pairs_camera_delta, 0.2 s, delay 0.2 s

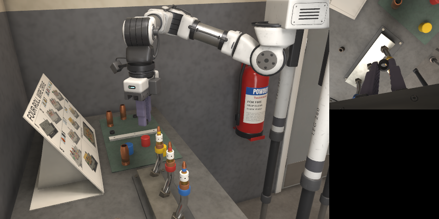R -53 26 700, 3 92 39, 35 -37 86, 18. Base. Camera 494, -3 -92 -38

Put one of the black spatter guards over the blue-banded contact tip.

position x=+48 y=+20 z=-92 rotation rx=-0.2 ry=+0.0 rz=-0.1 grip=-8
